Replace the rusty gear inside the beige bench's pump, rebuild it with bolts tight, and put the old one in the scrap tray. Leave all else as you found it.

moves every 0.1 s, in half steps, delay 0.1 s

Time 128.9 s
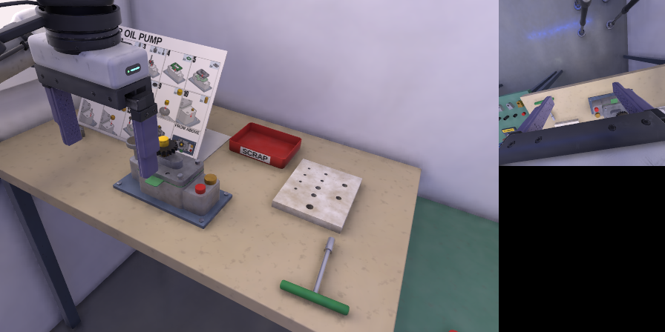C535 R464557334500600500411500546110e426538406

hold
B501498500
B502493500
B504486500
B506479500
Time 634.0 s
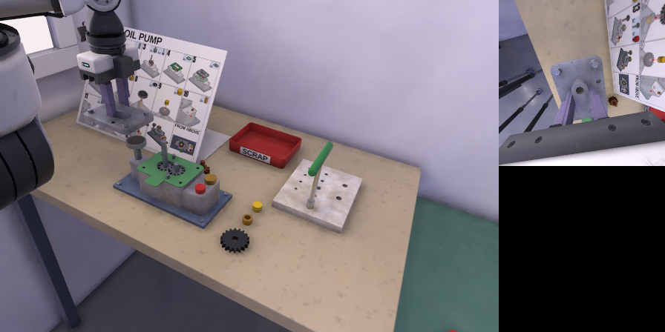C535 R439585413500600500546500589026e363537363

R574492468
R574494471
R570496473
R563498473
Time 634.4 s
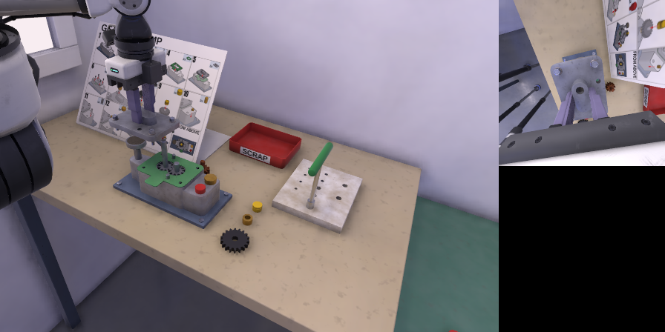C535 R454584407500600500546500589026e370534371

R556500472
R541506479
R528514488
R515514493
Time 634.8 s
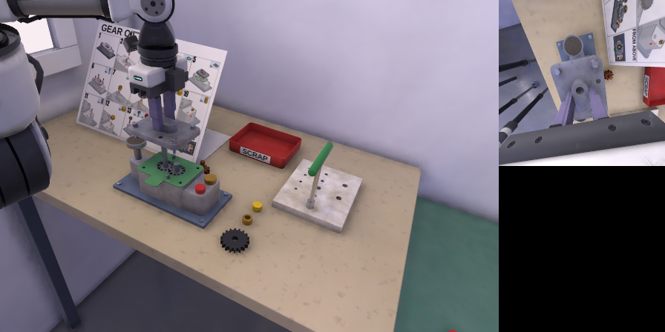C535 R464585403500600500546500589026e376532378

R507510496
R502504499
R500504500
hold
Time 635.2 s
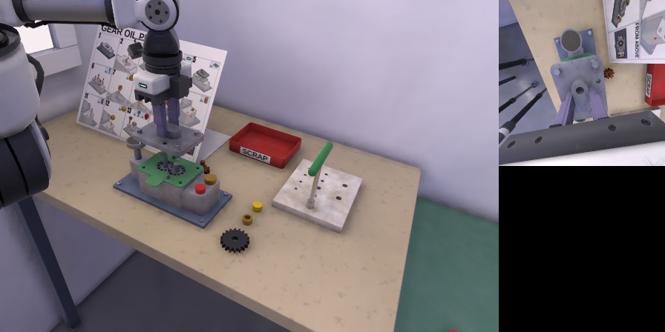C535 R465588402500600500546500589026e378533380

R500502500
R501502502
R500502500
R500500500
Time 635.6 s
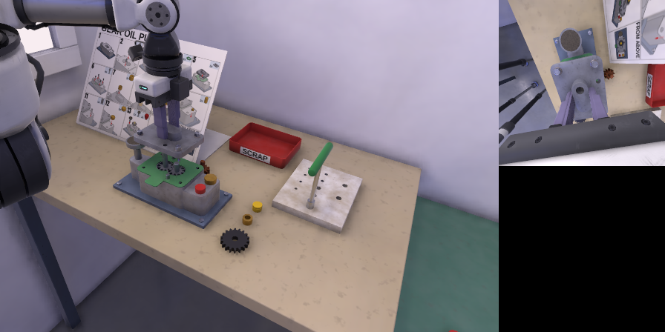C535 R465589402500600500546500589026e378533380

hold
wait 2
R500498500500498500500
Re499506503
R500498500501496502500
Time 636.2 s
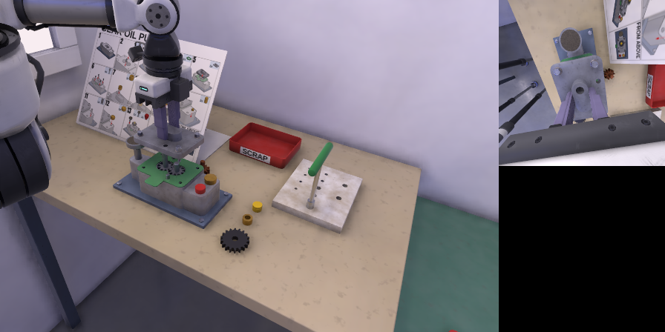C535 R465589402500600500545500589026e378533380

R500500500501496502500
hold
R499500498
R499500498
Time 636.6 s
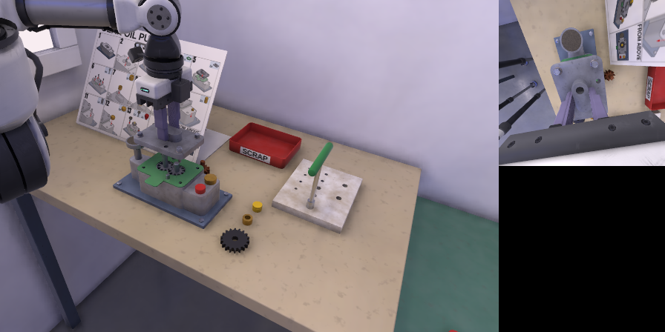C535 R465590402499600500543500590026e378534381

R500502500
R500502500
R498504501
R498506501
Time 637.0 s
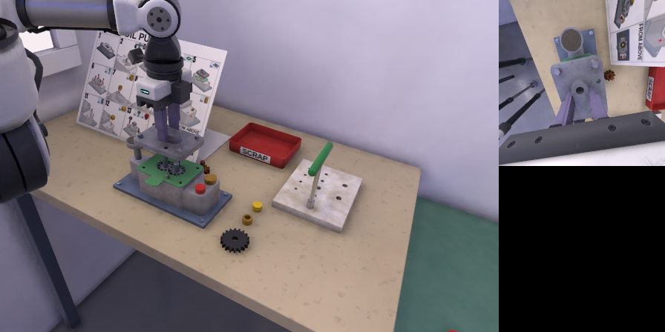C535 R465591402499600500543500590026e378534381

R500506500
R501506497
R501508497
R501510497
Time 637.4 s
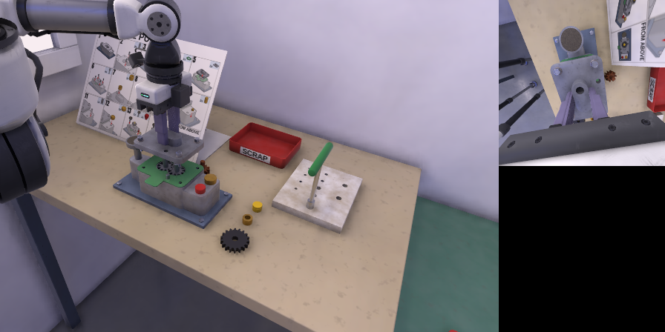C535 R465593402499600500543500590026e378535381

R500508500
R500508500
R498508501
R500510500
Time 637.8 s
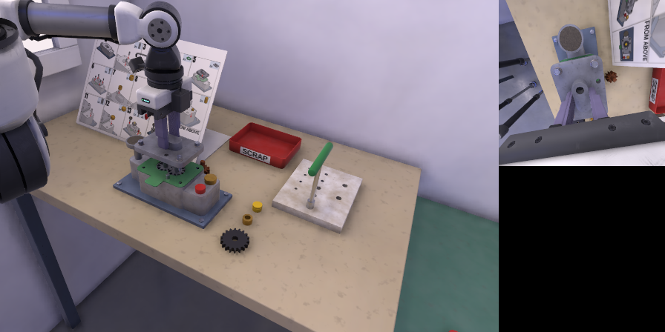C535 R465595402499600500543500590026e378536381

R500510500
R500510500
R500510500
R500510500
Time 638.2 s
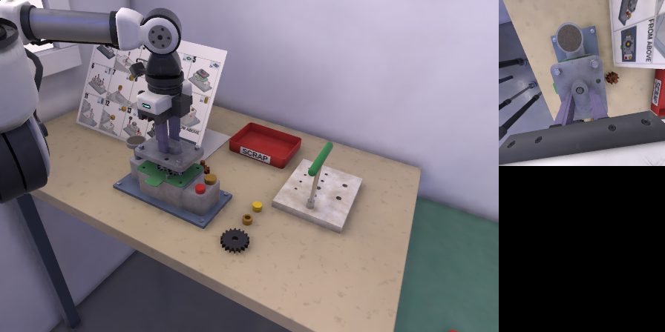C535 R465598402499600500543500590026e378537381

R500510500
R500508500
R500506500
R500504500
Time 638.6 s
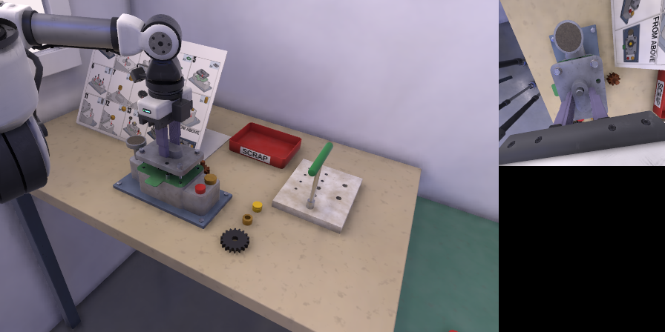C535 R465600402499600500543500590026e378538381

hold
hold
R499498498
hold
hold
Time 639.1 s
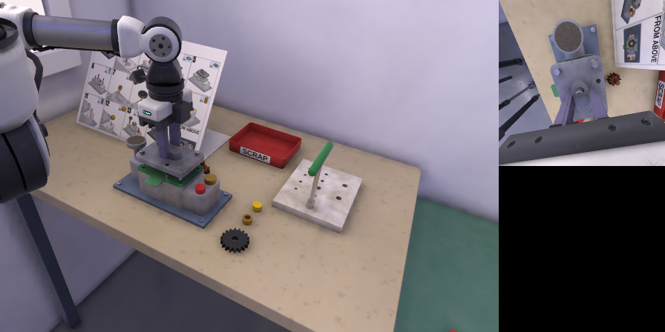C535 R465601402499600500543500590026e378539381

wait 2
R498498501
R498500501
R500502500
R500504500
R500504500
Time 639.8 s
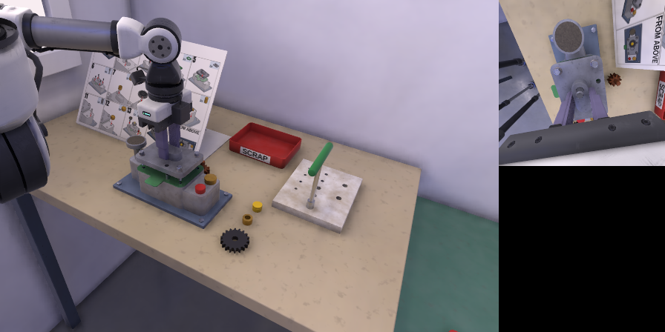C535 R465601402499600500543500590026e378539381

R500502500
R500502500
hold
R502502499
